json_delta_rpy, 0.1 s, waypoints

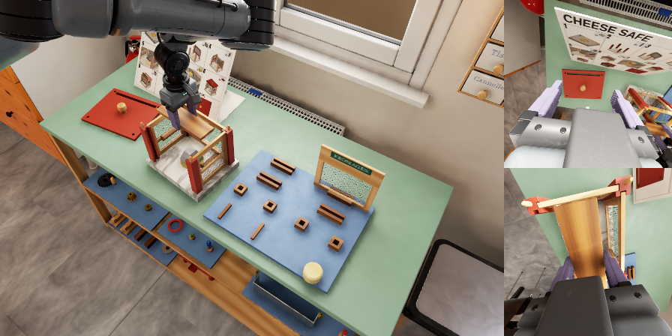R 367 -118 219, 0 0 -100, 99 -12 0, 55. L 587 259 339, 0 0 -100, 0 -100 0, 94. Base. Camera -177 -714 978, 52 34 -79, 55 -84 0

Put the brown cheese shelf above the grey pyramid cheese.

{"right": {"position": {"x": 0.2, "y": 4.6, "z": -21.4}, "rotation": {"roll": 0.1, "pitch": -0.2, "yaw": 0.0}, "grip": 0.48}, "left": {"position": {"x": 0.1, "y": 0.0, "z": 0.8}}, "base": {"forward": 0.1, "left": -0.5, "turn_left": 0.1}}
